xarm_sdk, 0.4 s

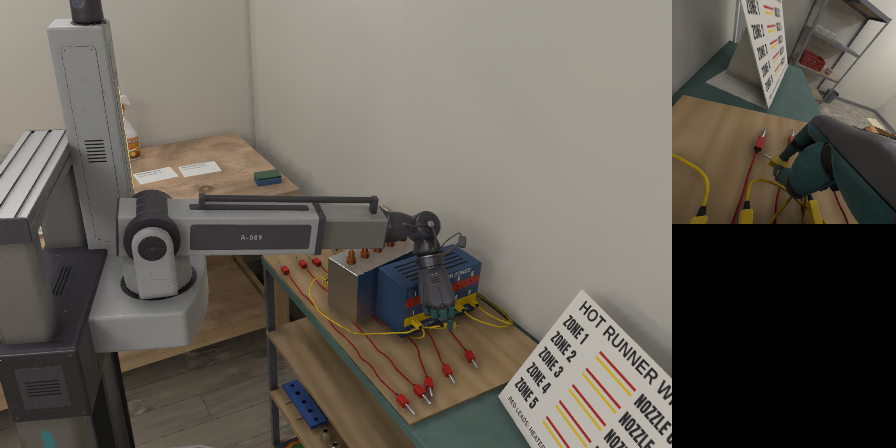R 700 -43 931, 21 3 -98, -8 -100 -5, 0, tips 15 43 121, 16 64 122, 7 33 70, -8 29 64, -17 31 56. Base. Camera 249 -1257 1884, 13 87 -48, 99 -14 1
arm.set_servo_cartesian([700.2, -42.9, 931.3, -177.4, -12.2, -5.1])
arm.set_gripper_position(0)
arm.move_thumb(15.5, 42.8, 120.8)
arm.move_index(15.5, 63.8, 122.4)
arm.move_middle(6.7, 33.0, 70.4)
arm.move_ring(-7.5, 28.6, 63.8)
arm.move_little(-16.8, 30.8, 56.3)
base.move(0.0, 0.0, 0.0)

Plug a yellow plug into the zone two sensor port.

arm.set_servo_cartesian([697.8, -35.1, 932.3, -176.7, -12.7, 12.6])
arm.move_thumb(21.7, 79.8, 94.8)
arm.move_index(24.5, 20.8, 100.4)
arm.move_middle(6.6, 32.9, 69.6)
arm.move_ring(-7.7, 28.9, 62.8)
arm.move_little(-16.4, 30.8, 56.7)
